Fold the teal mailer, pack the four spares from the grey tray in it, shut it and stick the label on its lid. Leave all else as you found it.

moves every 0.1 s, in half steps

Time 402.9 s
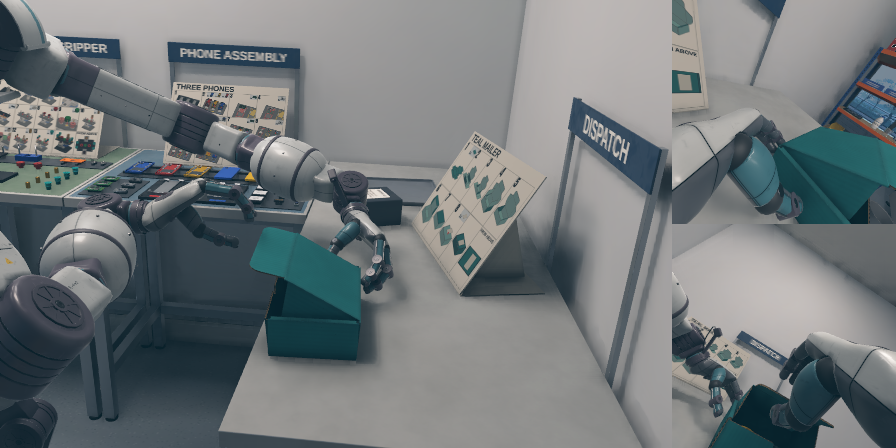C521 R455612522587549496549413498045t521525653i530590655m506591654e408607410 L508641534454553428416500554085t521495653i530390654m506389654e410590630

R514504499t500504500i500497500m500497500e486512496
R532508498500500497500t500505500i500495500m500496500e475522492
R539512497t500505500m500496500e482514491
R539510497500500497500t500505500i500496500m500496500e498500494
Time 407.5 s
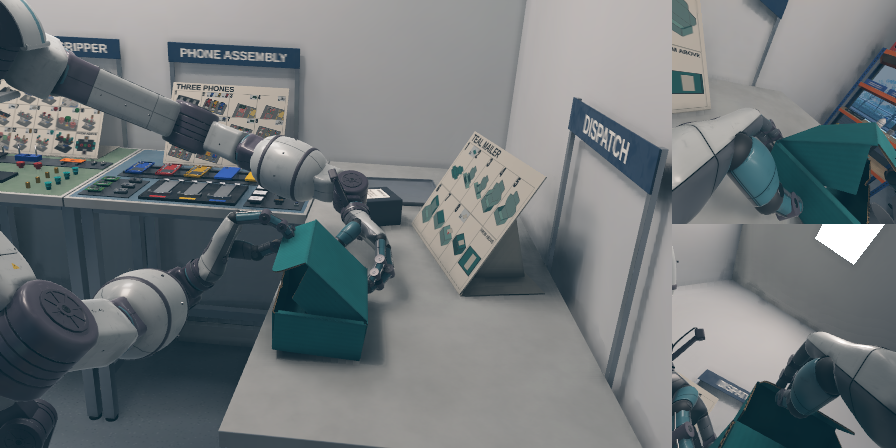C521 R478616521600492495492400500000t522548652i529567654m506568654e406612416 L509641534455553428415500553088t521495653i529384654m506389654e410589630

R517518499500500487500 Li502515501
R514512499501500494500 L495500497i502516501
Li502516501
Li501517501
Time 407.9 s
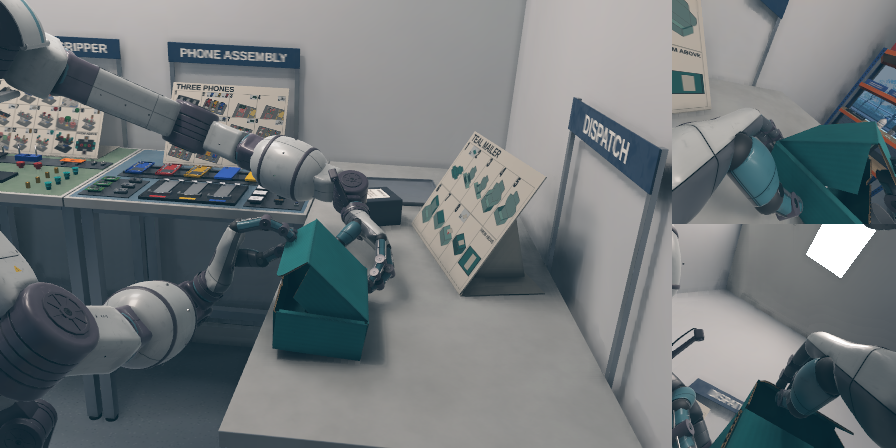C521 R479618521599484495484401501000t521548652i529567654m506569654e406613418 L509641534455553428415500552087t521495653i530385654m506389654e410589630

Li501517501
R507506499499498506500 Li502518501
R497504500500498516500 Li502518501
R486500501500498526500
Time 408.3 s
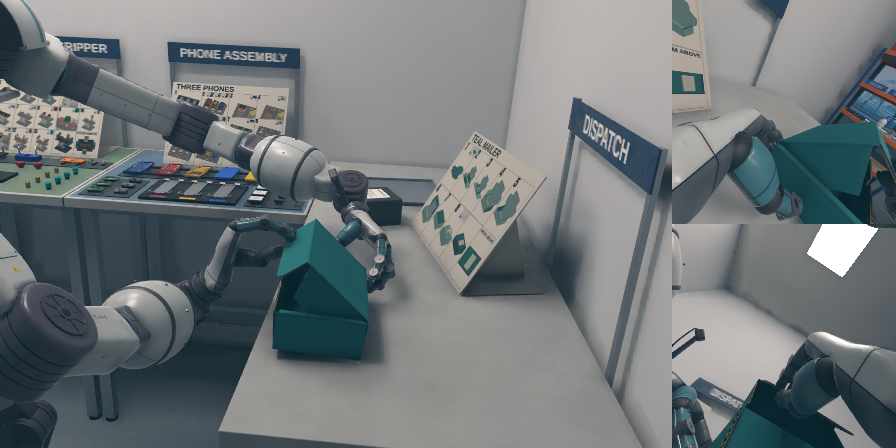C521 R478618521599487495487401501000t521548652i529567654m506569654e405613417 L509641534455553428415500552086t521495653i530388655m506389654e410589630

R478498502501498530500 Li501517500
R478496502502498532500
R486490501502498534500e494494477
R494482499502500534500e498488476 Li501512500
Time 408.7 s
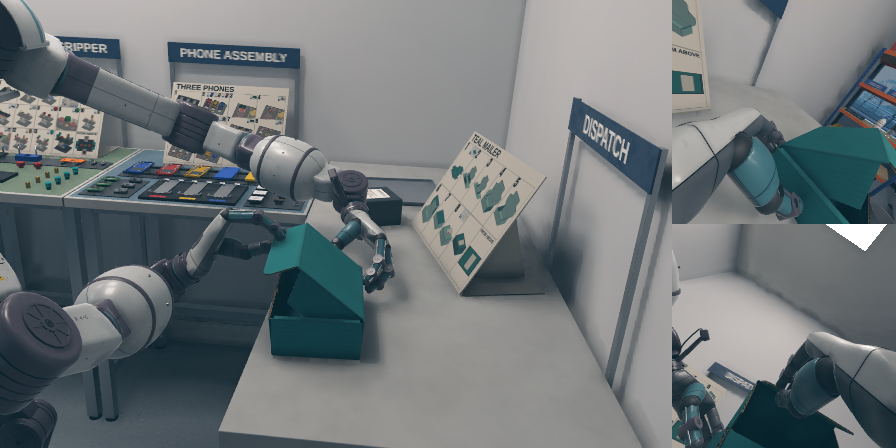C521 R473617522600508496508400500000t521548652i529567654m506569654e403613412 L509641534455553428415500553083t521495653i530393655m506389654e410589630

R499478498502500534500e499488480 Li501511500
R500480500501500530500e500492484 Li501509500
R503488500501498520500 Li501508500
R503498500 Li501507500
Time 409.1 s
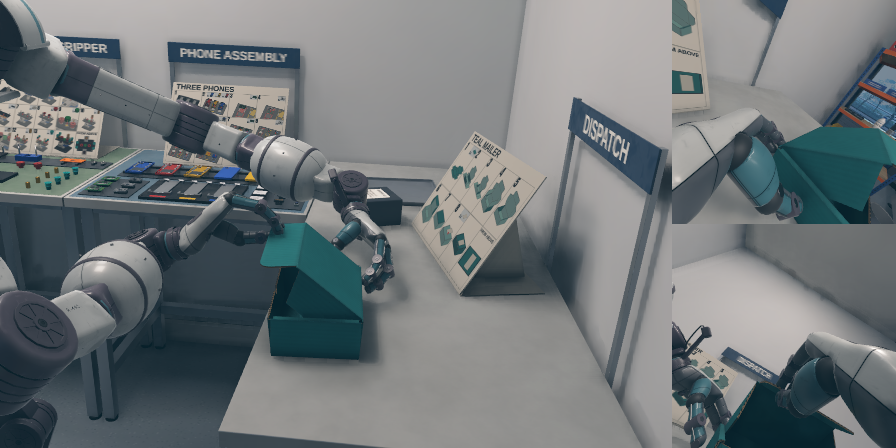C521 R472613522596526497526404499000t521548652i529567653m506568654e403612409 L509641534455553428415500553082t521495653i530394655m506389654e410589630

Li501506500
Li501505500
Rt503518493i500490496m501492496 Li500504500
Rt501506498i500497499m500497499 Li500503500
Rt500499500i500501500m500501500 Li500502500
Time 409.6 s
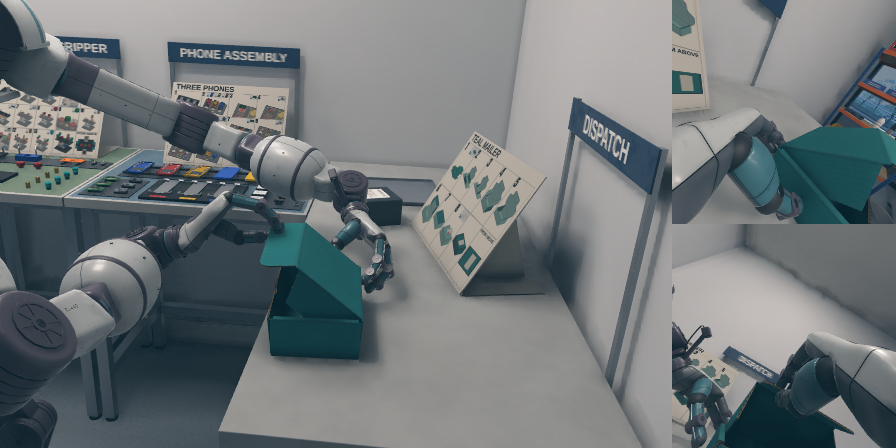C521 R472613522596527497527404499000t522548652i530567653m506568654e403612409 L509641534455553428415500553083t521495653i530394655m506389654e410589630

Li501501500
Ri500501500m500501500 Li501501500
Rt500500499i500501500m500501500 Li501500500
Rt500498500i500503500m500503500
Rt500493500i500508500m500509500 Li500500501
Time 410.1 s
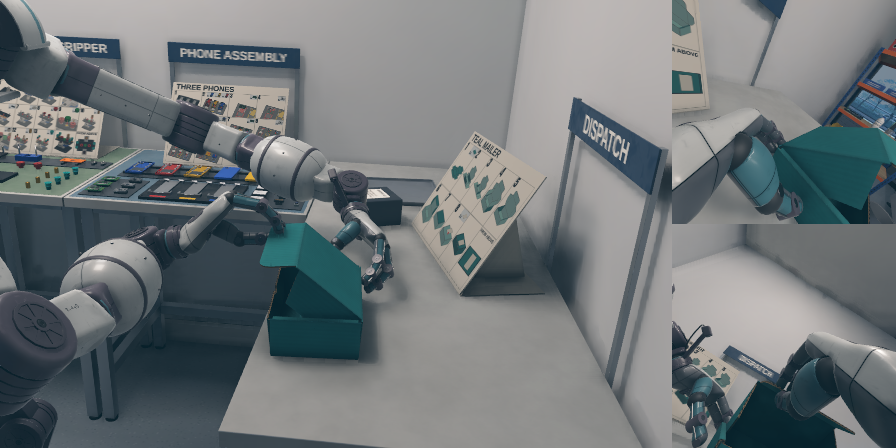C521 R472613522596527497527404499004t521545652i530569654m506570654e403612409 L508641534455553428415500553083t521495653i530392655m506389654e410589630

Rt500489501i500514501m500511500 Li500499500
Rt500488501i500517500m500515500 Li500499500
Rt500488500i500516500m500512500
R500500500t500489500i500510500m500510500 Li500499500
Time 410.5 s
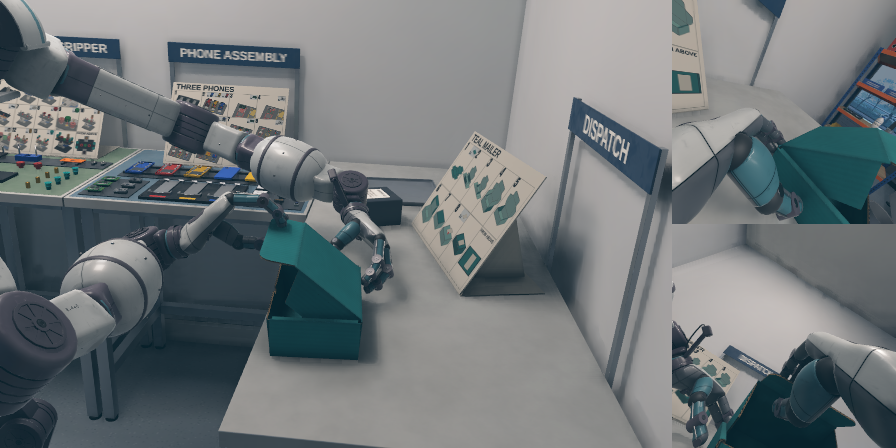C521 R472614522596528497528404499031t521533653i530586654m506585654e403612409 L508641534454553428416500554084t521495653i530391655m506389654e410589630

Rt500489500i500507500m500509500
Rt500489500i500507500m500509500
Rt500491500i500507500m500508500
hold
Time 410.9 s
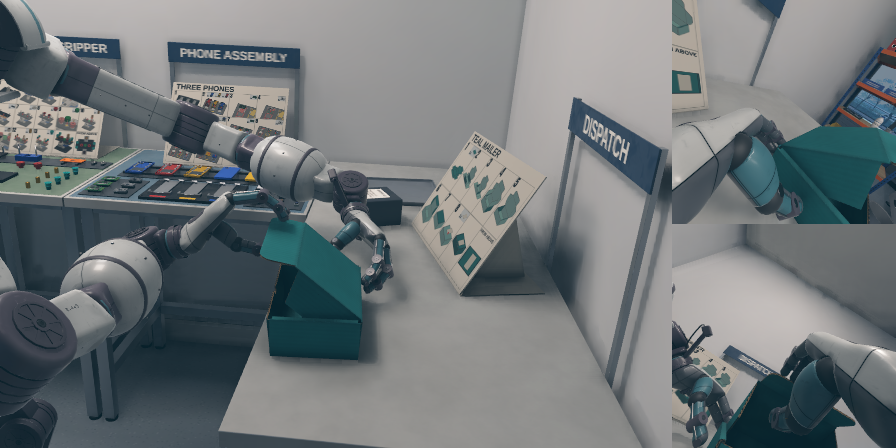C521 R472613522596528497528404499059t521518653i530599654m506598654e403612409 L508641534454553428416500554085t521495653i530390655m506389654e410589630

hold
hold
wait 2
R496500501
R476500499
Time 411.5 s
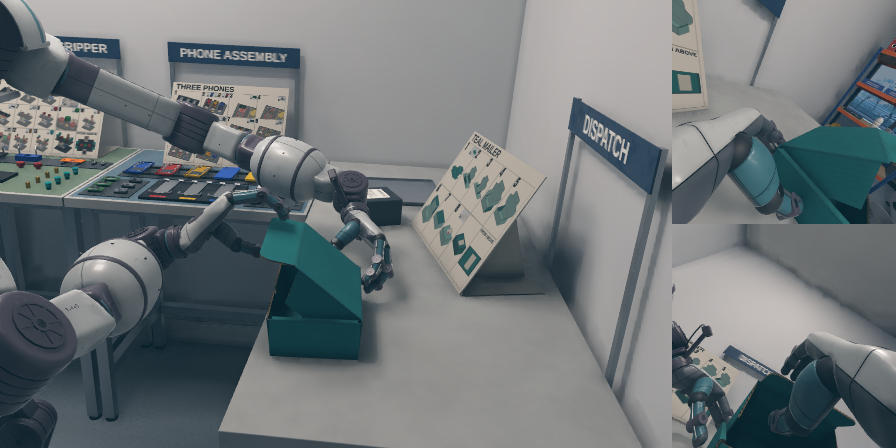C521 R472613522596528497528404499064t521516653i530600654m506600654e403612409 L508641534454553428416500554085t521495653i530390655m506389654e410589630

R452500498e487510497
R440494500500500503500e487512497
R444484501501500507500e489510499
R462472500501502520500e497502500
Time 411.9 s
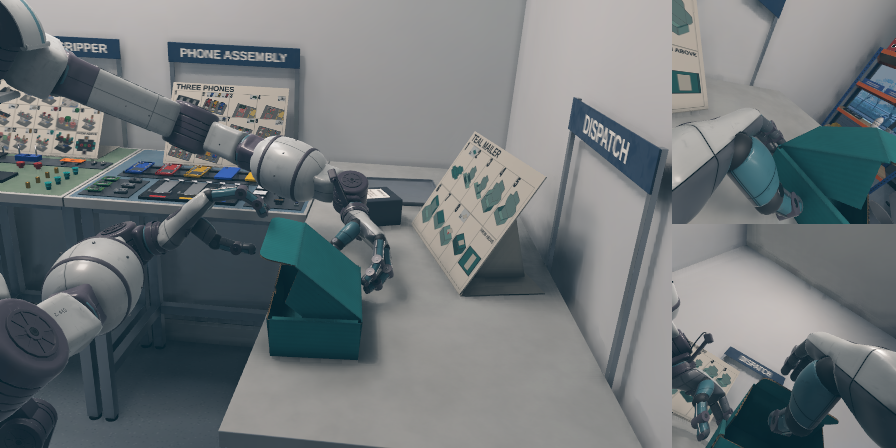C521 R461612522595530497530405499064t521516653i530600654m506600654e400614408 L508641534454553428416500554085t521495653i530390655m506389654e410590630

R480456501500500531500e507492502
R494448502502500537500e514488504
R498448501502500540500e519486510
R503450500500500538500e525484515
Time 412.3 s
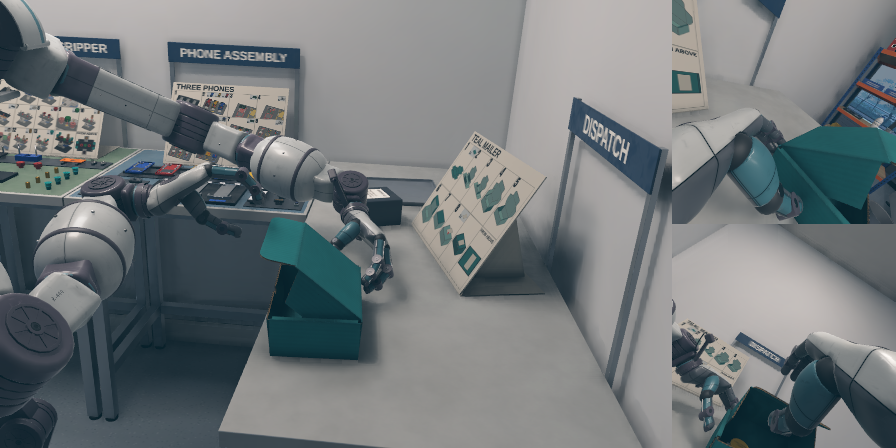C521 R458603522584554497554416498064t521516653i530600654m506600654e402612409 L508641534454553428416500554085t521494653i530390655m506389654e410589630

R507456499500500538500e528484518
R517464502500500538500e529484523
R527466504502500537500e530482527 Li499499500
R535476505502500537500e528482528
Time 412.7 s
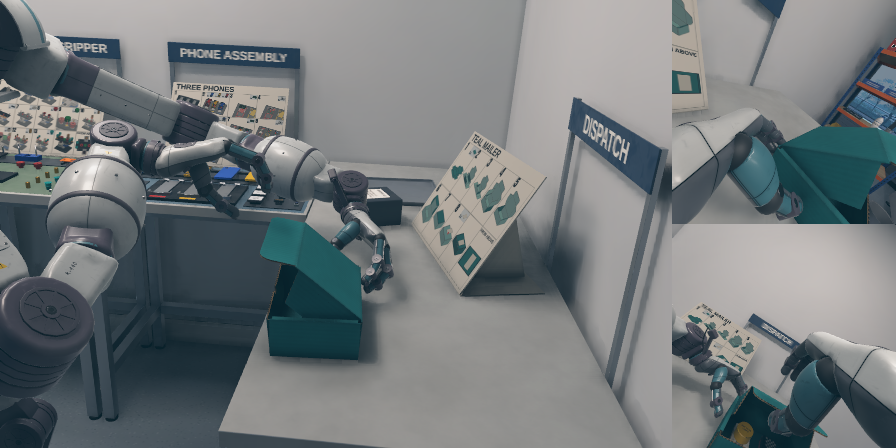C521 R460596522566575498575434498064t521516653i530601654m506600654e409608414 L508640534454553428416500554085t521494653i530390655m506389654e410589630

R545484505500500538500e527482527
R551488505500500538500e527482530
R552490504500500538500e527482530
R551494505503500539500e525484531
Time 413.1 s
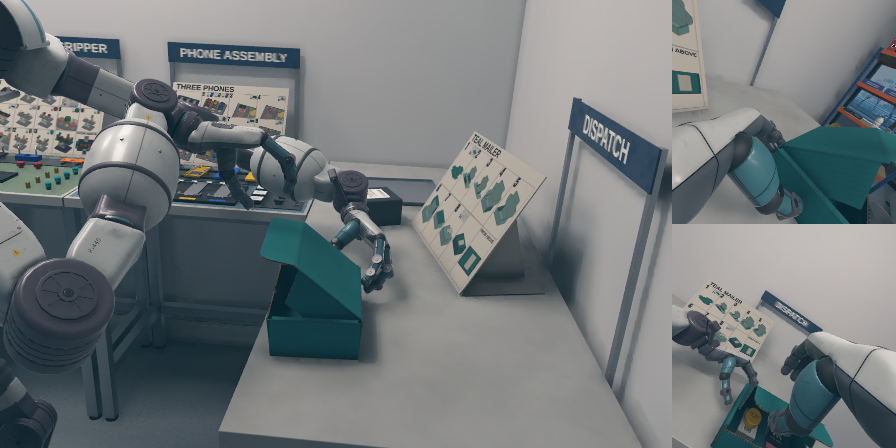C521 R468594523545590498589455497064t521516653i530601654m506600654e414604420 L508641534454553428416500554085t521494653i529389655m506389654e410589630

R551496502502500537500
R551502502502500537500
R550512501502500537500
R550522501500500538500
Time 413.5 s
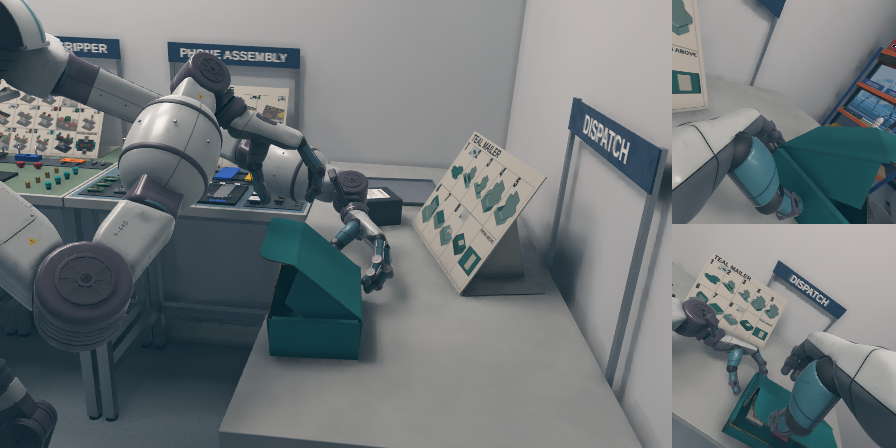C521 R479595524513599500599487497064t521516653i530601654m506600654e419601427 L508641534454553428416500554085t521494653i529389655m506389654e410589630

R546526499501500536500
R528518500501500520500
hold
R499500498502500499500
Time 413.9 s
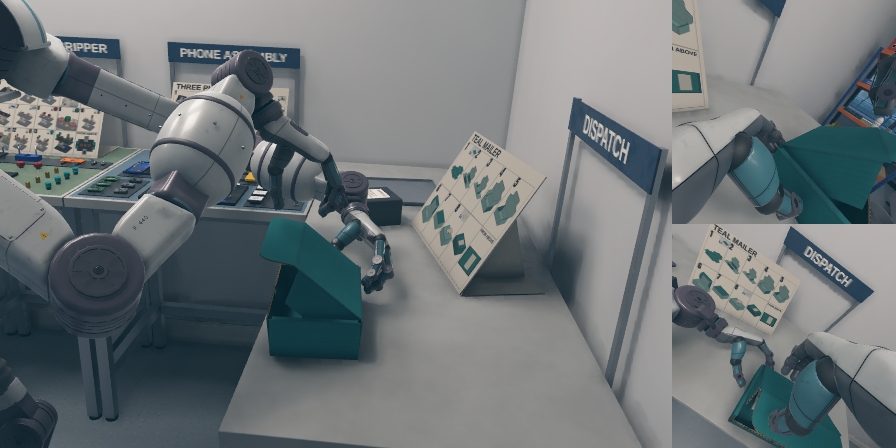C521 R485599524496600500600504497064t521516653i530601654m506600654e421600432 L508641534454553428416500554085t521494653i529389655m506389654e410589630

R499498498
hold
hold
hold
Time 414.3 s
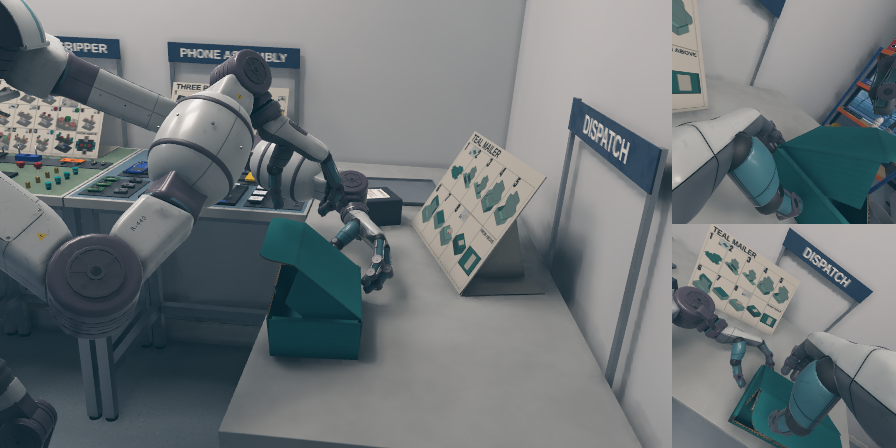C521 R485599523497600501600503497064t521516653i530601654m506600654e421600431 L508641534454553428416500554085t521494653i529389655m506389654e410589630

R501502502
hold
hold
hold
R494514499 L497500500
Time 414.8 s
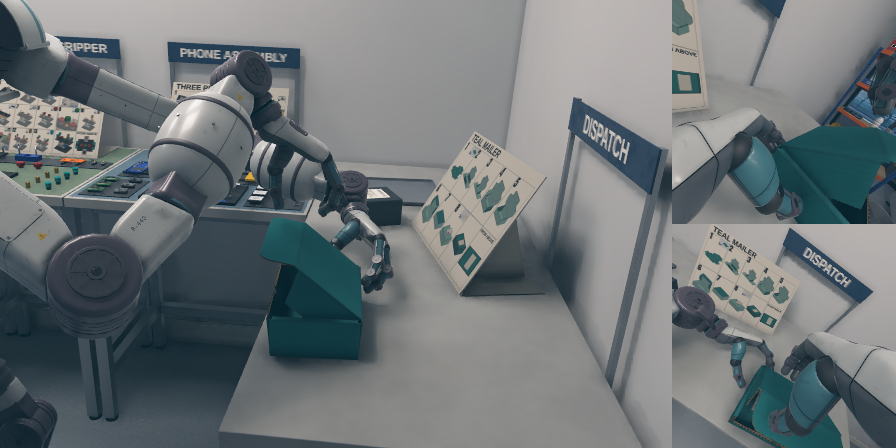C521 R485599524497600501600503497064t521516653i530601654m506600654e421600431 L508641534454553428416500554085t521494653i529389655m506389654e410589630

R489526499 L494500499
R489530499e491512489 L494502499
R490526500499500498500
R487528500498500491500 Li501501500
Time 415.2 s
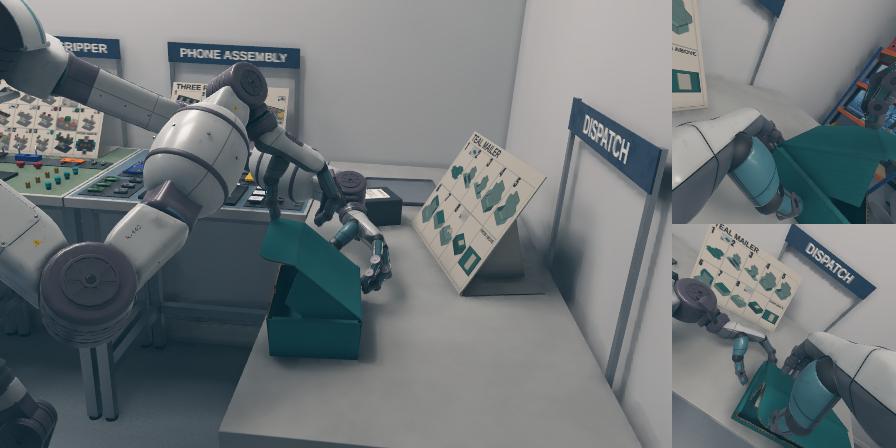C521 R483605524497600500600503497064t521516653i530601654m506600654e419603430 L507641534454553428416500554085t521494653i529388655m506389654e409590630

R487530500500500482500
R486534499501500479500
R487534500499500480500 Li500501500
R493534501499500480500
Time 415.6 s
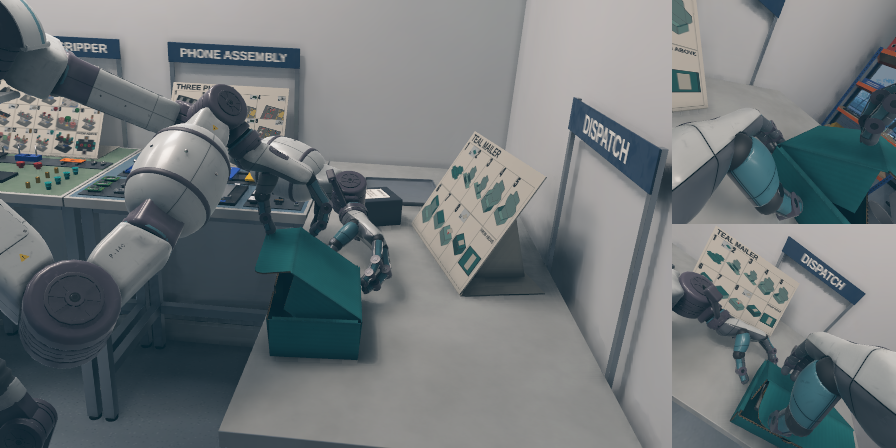C521 R481611524509600500600491497064t521515653i530601654m506600654e414608425 L507641534454553428416500554085t521494653i530389655m506389654e409590630

R498532501501500479500 Li500502500
R500522500500500484500
hold
Rt501502500
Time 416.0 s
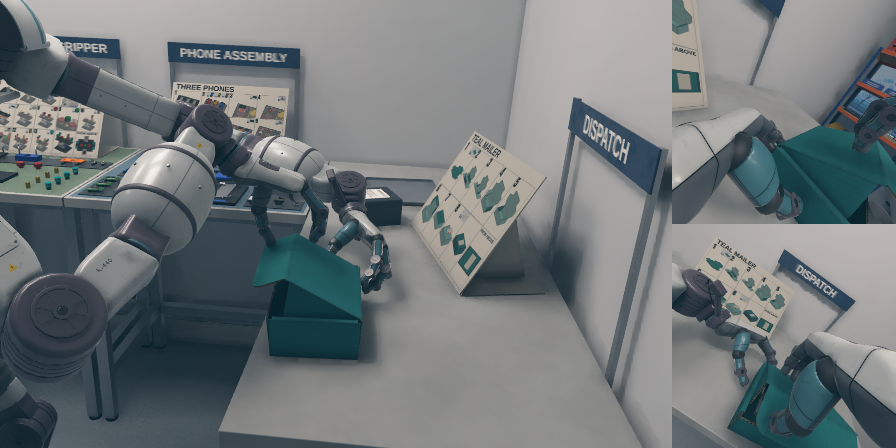C521 R481616524521598500598479497065t521515653i530601654m506600654e410611422 L507641534454553428416500554085t521494653i530389655m506389654e409590630

R500502500
hold
Rt501502501
L498500501
hold
R501502502500500500500t500502500
hold
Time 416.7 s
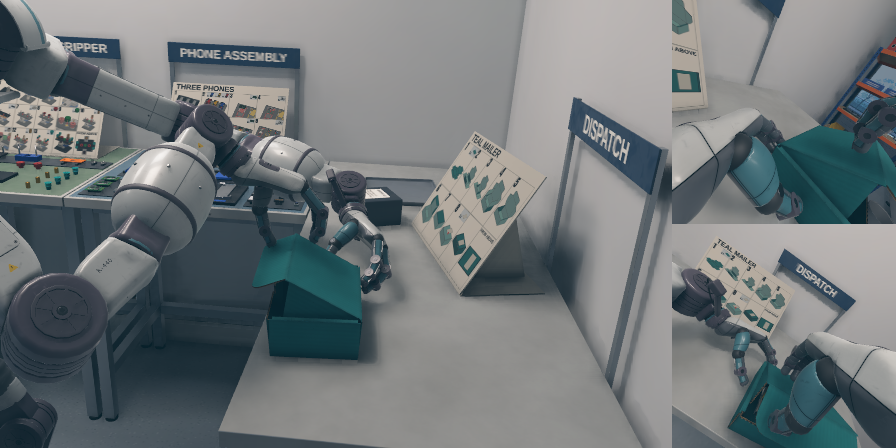C521 R481616524521598500598479497065t521515654i530601654m506600654e410611422 L507641534454553428416500554085t521494653i530389655m506389654e409590631

hold
Rt501502499 Li500503500
R502504499500500497500
R502512499499500493500
R503518497498500491500t500502500
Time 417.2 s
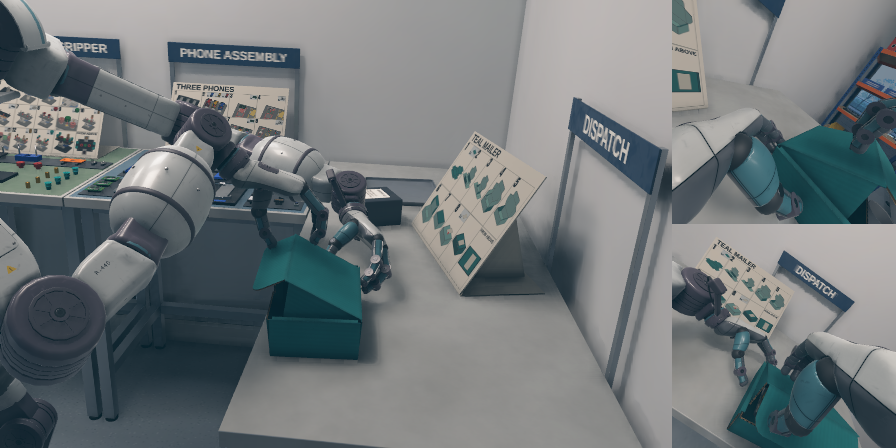C521 R481617524523597500597477497064t522515653i530601654m506600654e409611422 L507641534454553428416500554085t521494653i530389654m506389654e409590631

R504516499500500490500
R506510501500500490500e493500488
R506510501500500490500t500503500e494498489
R507506499501500492500t500504500
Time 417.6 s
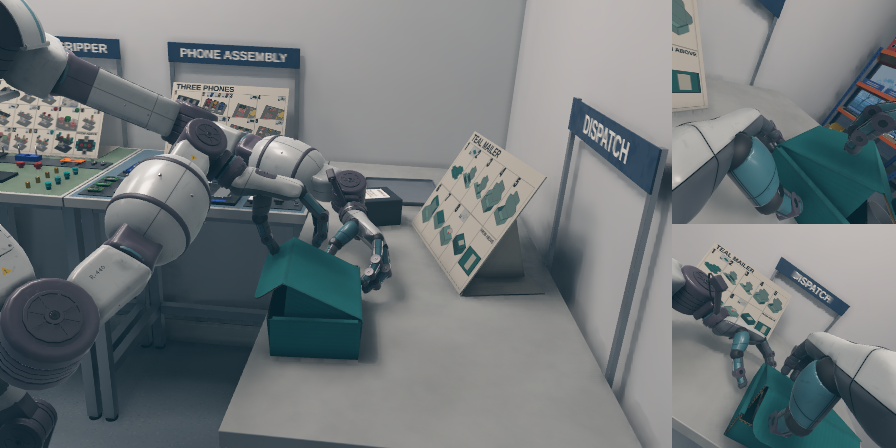C521 R482619524529596499596471497065t522514653i530601654m506600654e408612420 L507641534454553428416500554085t521494653i529389654m506389654e409589630

hold
R503502500
Rt500505500
hold
R504504499500500497500t500505500
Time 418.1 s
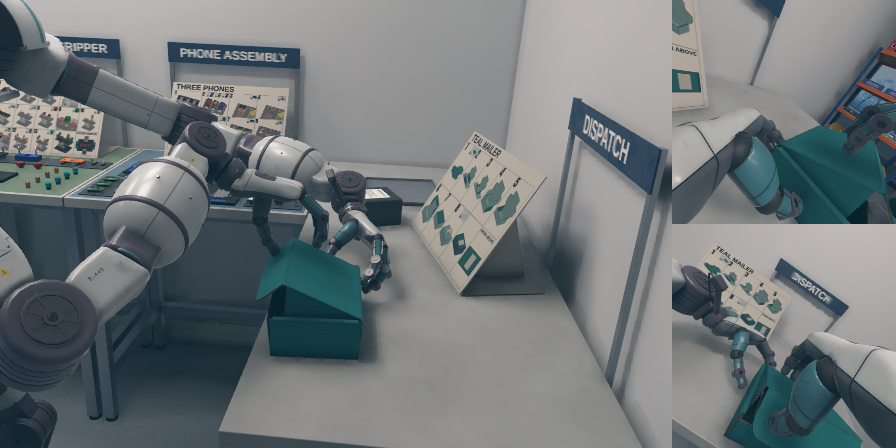C521 R482619524530595499595470497065t521515653i530601654m506600654e407612419 L507641534455553428416500554085t521494653i530389654m506389654e409589630

R506506501499500493500 Li501504501
R508508501500500490500t500505500
R510508500500500490500
R510506500500500490500t501506500
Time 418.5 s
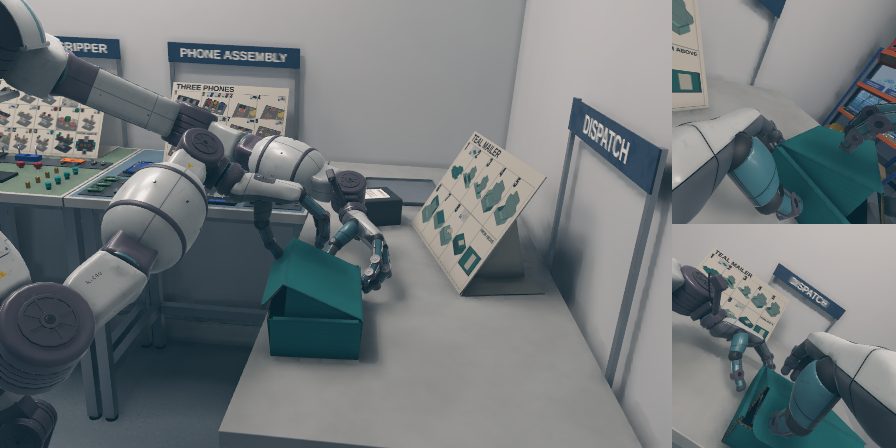C521 R484620524536593499593464498065t521514653i530601654m506600654e407613419 L507641534455553428415500553085t521494653i530388655m506389654e409589630

R510502500501500492500
R509500498501500494500
Rt501507500 Li500506500
hold
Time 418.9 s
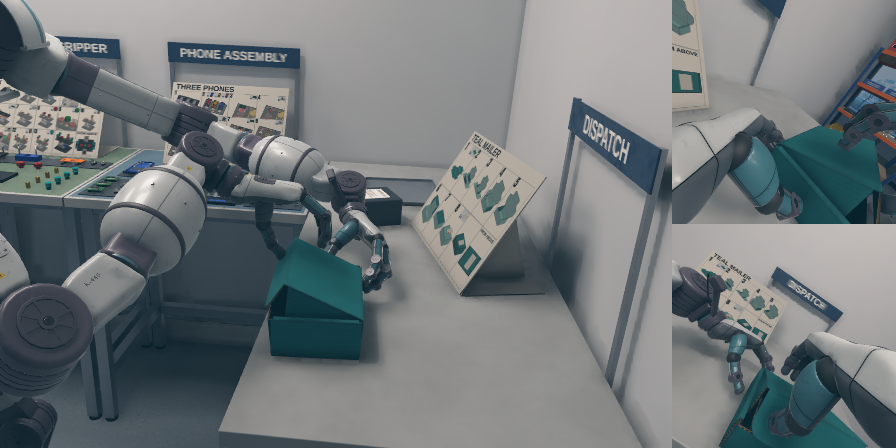C521 R485620524538592499592462498066t521514653i530601654m506600654e406613418 L507641534455553428415500553086t521494653i530387655m506389654e409589630

Rt501508500 Li500507500
hold
R506500501500500497500t501509500 L497500500
R510496500499500496500 Li501508500
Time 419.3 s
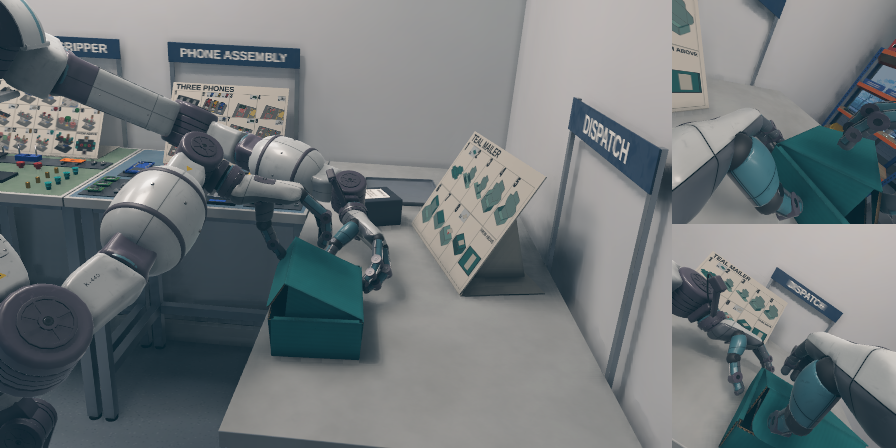C521 R485620524539592499592461498065t521515653i530601654m506600654e406613418 L507641534455553428415500553086t521495653i530388654m506389654e409589630

R512494498499502493500
R513494500
R511498501501500494500t500508499 Li501508501
R513500500499500493500
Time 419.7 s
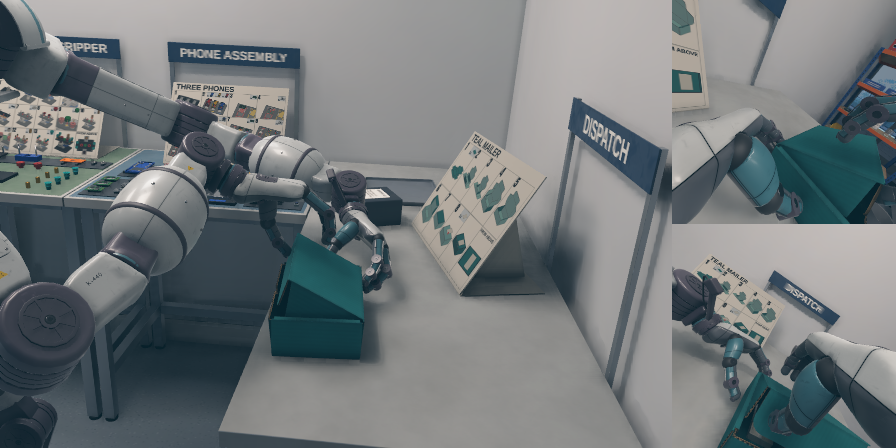C521 R487619524541591499591458497064t521516653i530601654m506600654e406613418 L507641534455553428415500553086t521495653i530388654m506389654e409589630

R512502498501500494500 Li501509501
R513504500
R510504500t500505500
hold
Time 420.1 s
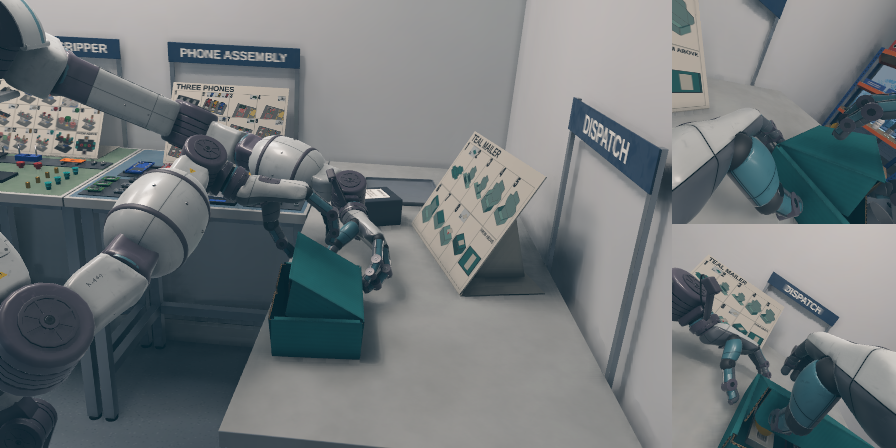C521 R489619524543590499590457497062t521518653i530601654m506600654e406613418 L508641534455553428415500553085t521495653i530389655m506389654e409589631

R504502499
Rt501504500
Li500509500
Rt501503500
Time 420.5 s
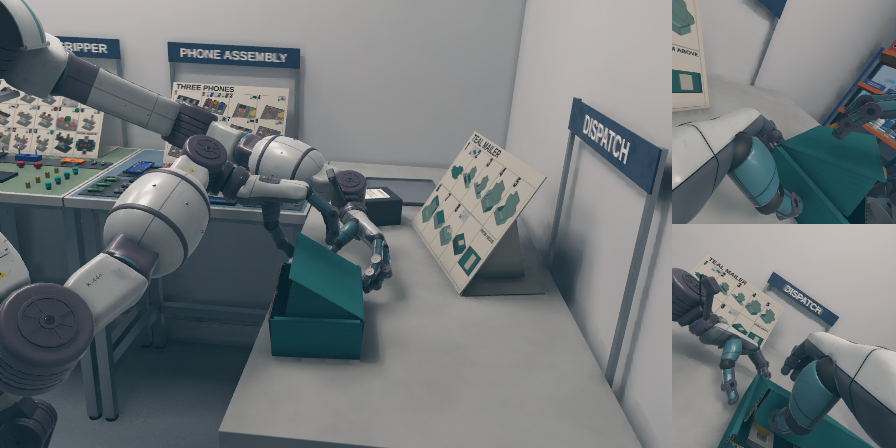C521 R489619523543590499590457497062t521518653i530601654m506600654e406613418 L508641534455553428415500553085t521495653i530389655m506389654e409589631

R503508500498500501500
R501520502501498507500t500503500e502498499 Li501509501
R498528501502498512500t500502500e502500499
R500530500500500513500
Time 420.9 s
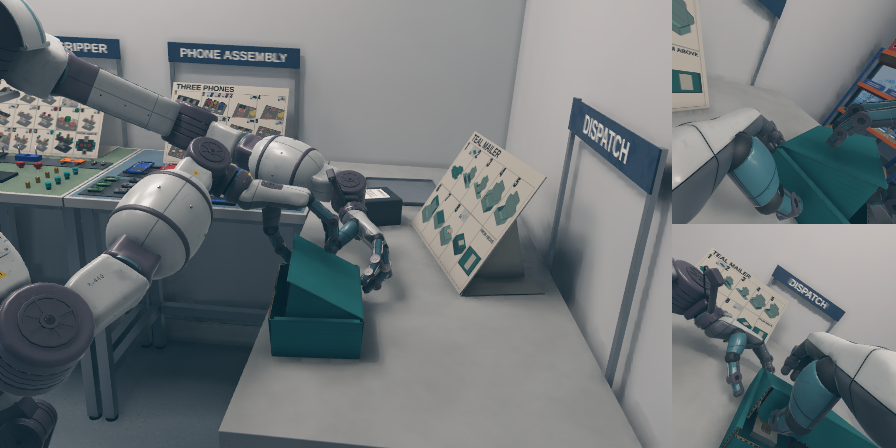C521 R488623524537593499593463498063t521517653i530601654m506600654e407613418 L507641534455553428415500553084t521495653i530392655m506389654e409589631

R498526501500500513500
R497524500500500510500 Li500505500
R497520500501500507500 Li500503500
R499512498t500502501
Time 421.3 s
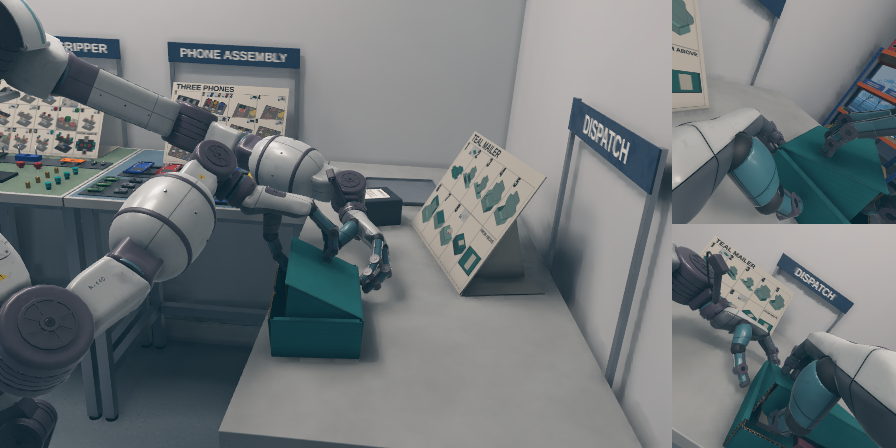C521 R487627524532595500595468498064t521516653i530601654m506602654e406614419 L507641534455553428415500553083t521495653i530393655m506389654e409589631

Ri500500501 Li500502500
Ri500499501m500498501 Li500501500
Rt500503500m500500501
R502504499500498503500t500505499i500497500m500499500 Li501500500
R502500499501496507500t500507499i500496500m500498500
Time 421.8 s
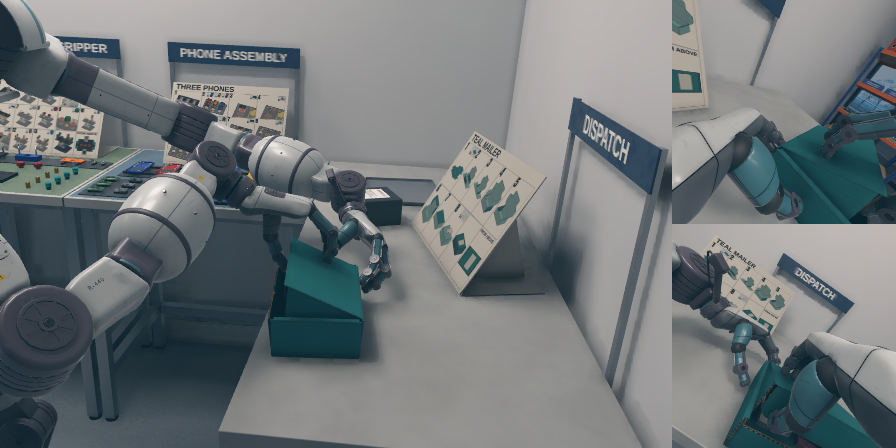C521 R487627524532595499595468498066t521515654i530601655m506602655e406614419 L507641534455553428415500553084t521495653i530392655m506389654e409590631

R502498499500494513500 Li501500500
R500502500500496516500
R498506501500500516500 Li500499500
R497508500500500516500t500505500
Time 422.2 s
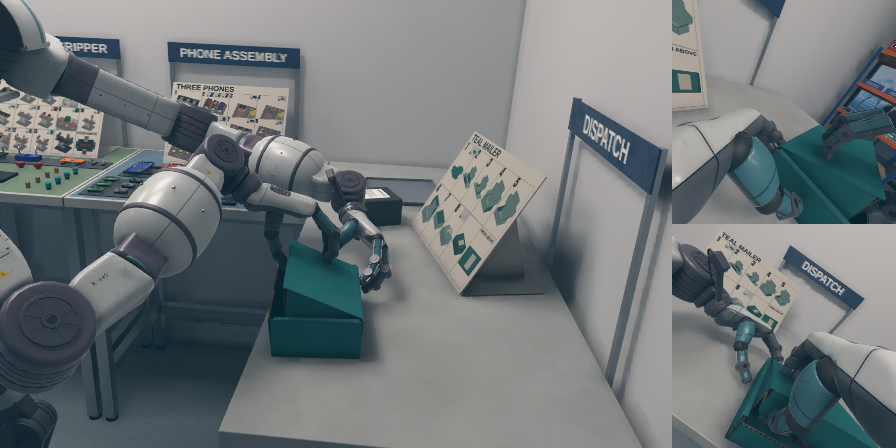C521 R487627523523597500597477500065t521516653i530600655m506603654e407613420 L507641534454553428416500554084t521495653i530391655m506389654e409590631

R497506500500500513500
Rt500504500
R500506500t500505499
Rt500506499 Li500499499
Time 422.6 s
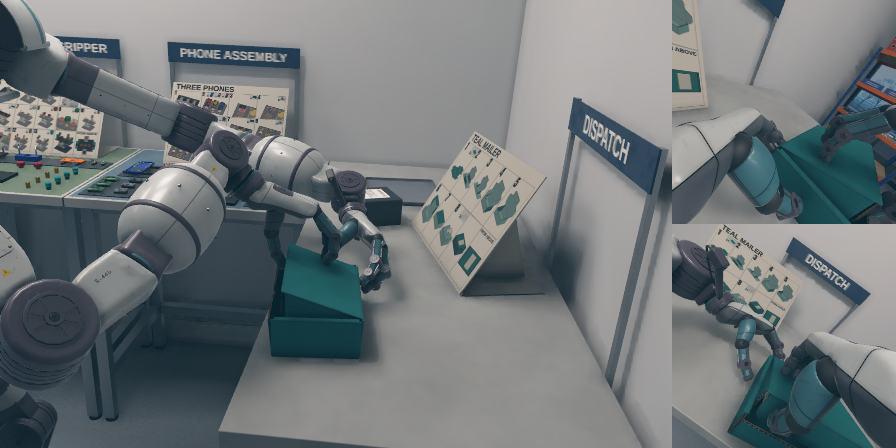C521 R486627523519598500598481500066t521515654i530600655m506604655e408612420 L507641534454553428416500554085t521495653i530390655m506389654e409590631

hold
hold
R494506502501500507500t500505500i500497500m500497500e503494500
R488508504502500512500t501500500i500502500m501500500e505496503 Li500500501
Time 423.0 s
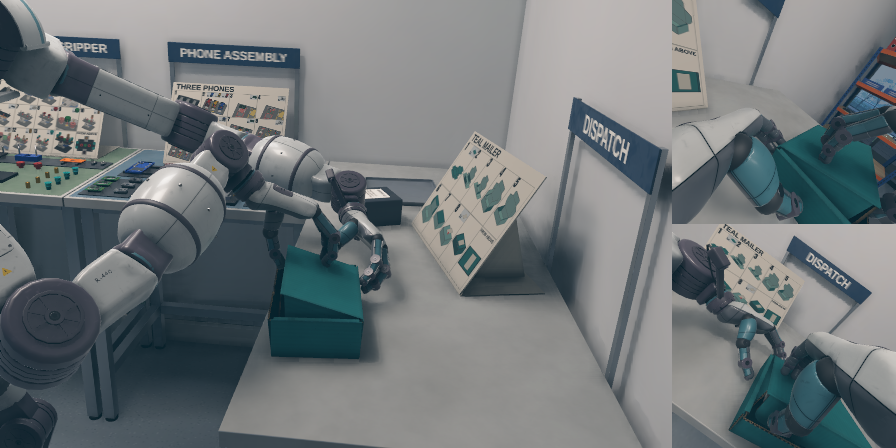C521 R486628524517599500599483500067t521515653i530601655m505605655e408612420 L507641534454553428416500554085t521495653i530389654m506389654e409590631

R487508503500500516500t500495500i500506499m500503499
R488512502500500516500t500494500i500507500m500503500
R493510501500500516500t500494500i500506500
R494516502501500517500i500503500
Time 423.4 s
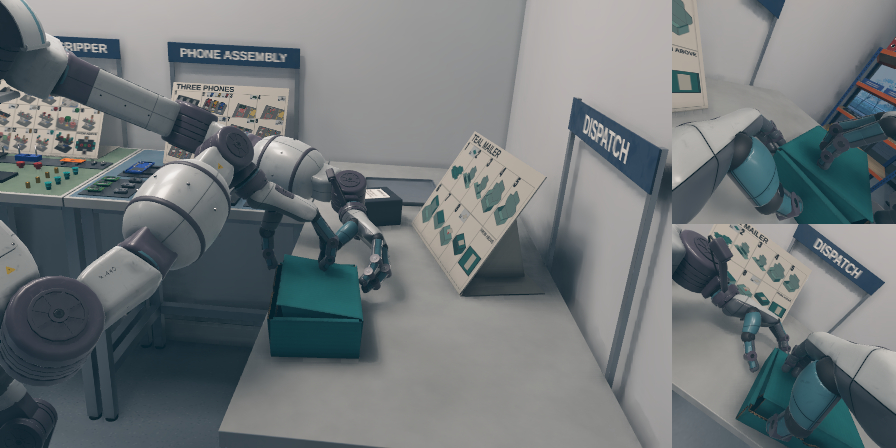C521 R483629524507600500600493500080t521508653i530608655m506610655e409612422 L507641534454553428416500554085t521495653i530389655m506389654e409590631

R498520501500500516500
R500522500500500513500
R499520498i500499500m501497500
R497518500
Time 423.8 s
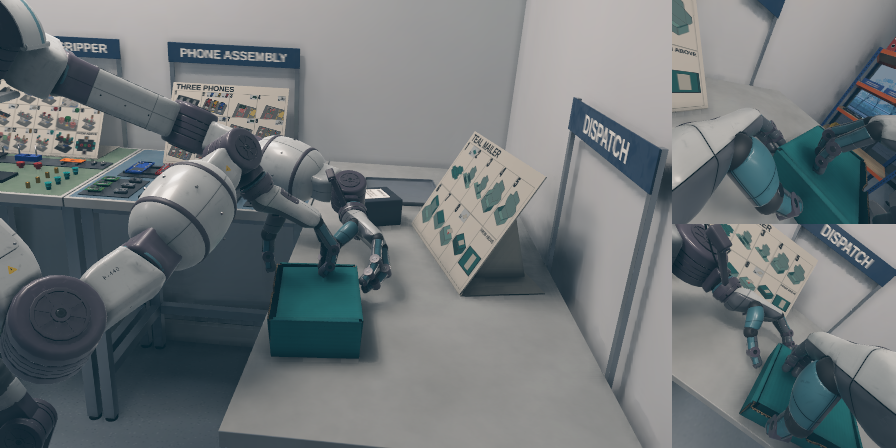C521 R483632524502600500600498500081t521508653i530609655m506610654e409612423 L507640534454553428416500554085t521495653i530389655m506389654e409589631

Rm501497500
Rm500496501
hold
Rm500495501
hold
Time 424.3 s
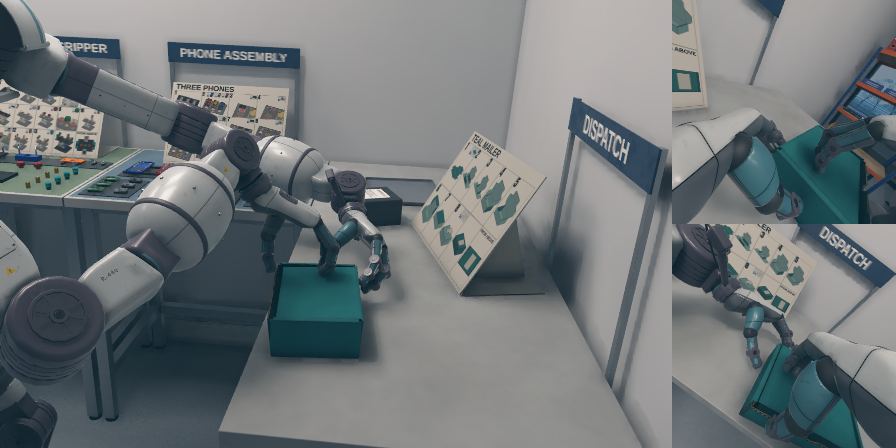C521 R483632524503600500600497500081t521508653i530609655m506610654e409613423 L507641534454553428416500554085t521495653i530389655m506389654e409590631

Rm501495501
R497512500t500502500i500498500m500496501 L507496505t500498500i500501500m500502500
R496488501t500505500i500495500m500494501 L528476528t500494500i500504500m500505500
R494460499501498507500t500509500i500491500m500491500 L547452552t500491500i500508500m500508500
R504440489501488504500t500511500i500490500m500490500e520466486 L539428561t500489500i500510500m500510500e516456510
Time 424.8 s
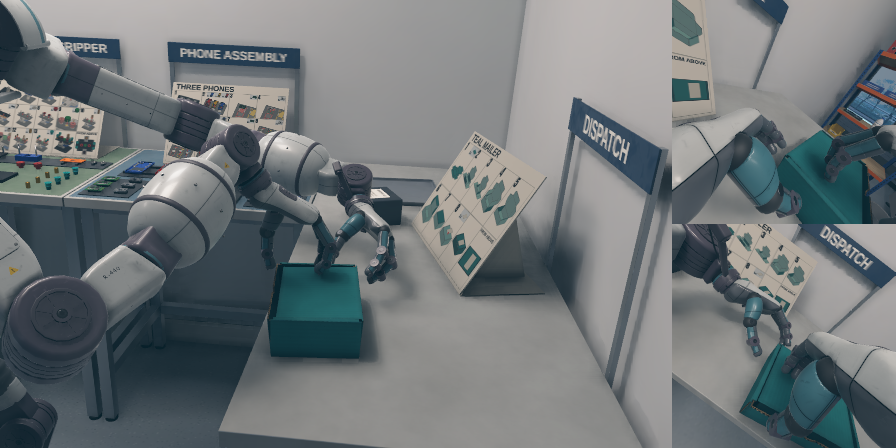C521 R482628524501600500600499501071t521512653i530603655m506604655e410612423 L512636540454552428416500554075t521489653i530394655m506394654e411587630

R511444476500476503500t500511500i500490500m500490500 L515418560502500499500t500489500i500510500m500511500e501450530
R514464463498468501500t500510500i500490500m500490500 L495416563506494495500t500490500i500510500m500511500e474448560
R513484459501464502500t500509500i500489500m500489500 L483422568510488490500t500491500i500511500m500511500e452450580
R516492459501462502500t500509500i500489500m500489500 L477442573513482484500t500491500i500506500m500505500e435454589
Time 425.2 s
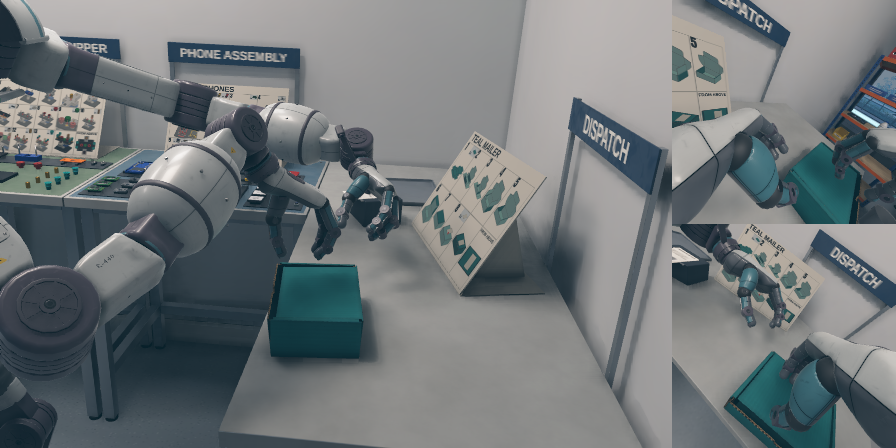C521 R485620518500600499598500519048t522524653i530592655m506593655e411604413 L514620551458556428414501551051t521478653i530405655m506407654e407576642

R520492458500462500500t500509500i500489500m500489500 L474466576516478482500t500498500i500505500m500505500e425458585
R520492458500462500500t500509500i500495500m500495500 L474482570516476479500t500498500i500504500e421462577
R520492458501462502500t500503500i500497500m500496500 L478490565516474479500m500501500
R519494456501462502500m500499500 L476500563518474480500t501491498i500507498m500503499
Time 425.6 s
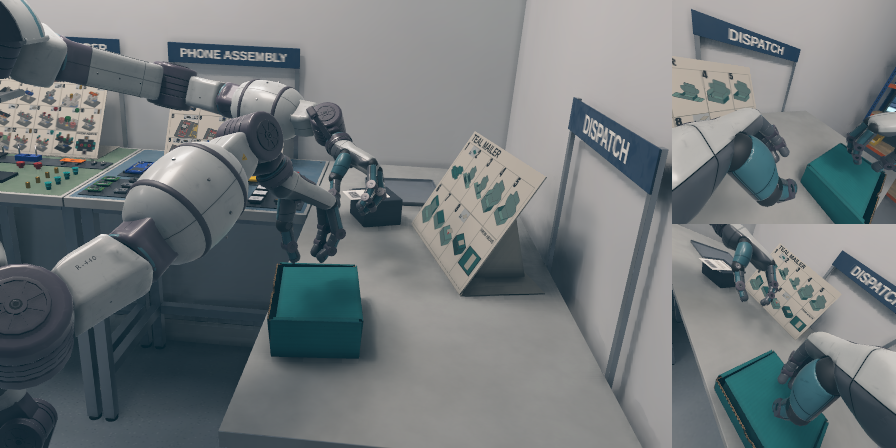C521 R489618508500600499587500549025t522535653i530580655m506581655e409599402 L509614569482570431407510534039t521472653i530413655m506413654e391567659

R521492457503462500500t500503499i500496499m500497499 L476498563519476479500t500498500i500501500m500501500
R521494457503462500500t500501500i500499500m500499500 L476498563519476479500t500497500i500502500m500501500
R520494458501462502500t500502500i500499500 L479498563516476479500t499503501i500497501m500499501
R520494458501464502500t500506499i500497499m500498500 L481498559516476479500
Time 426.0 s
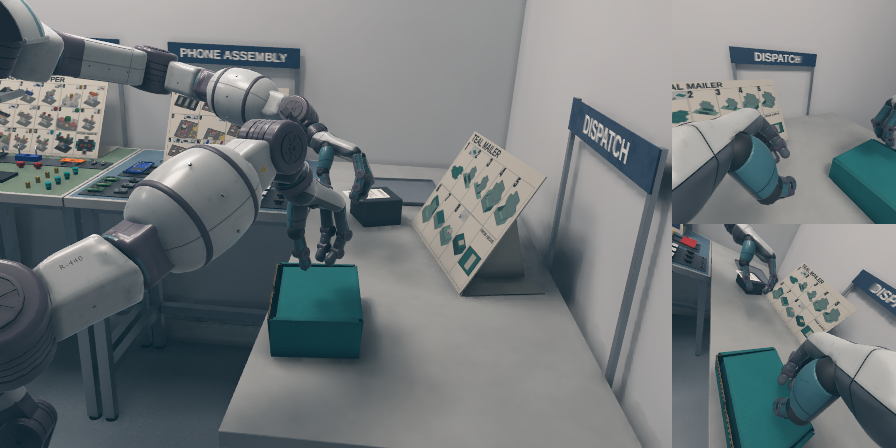C521 R493616499500600500570500572022t522536653i530578655m506579654e408594394 L505613583506580441404521519033t522468653i530416655m506414654e376559669

R520494461500466500500t500501500i500501500m500499500 L482498554516478482500i500498500e452450529
R518494465500470500500m500501500 L483496545516482485500e459456523
R516494472501474502500m500501500 L486498540513484487500e464478516
R513498474501476502500 L487502534511484488500e462504513
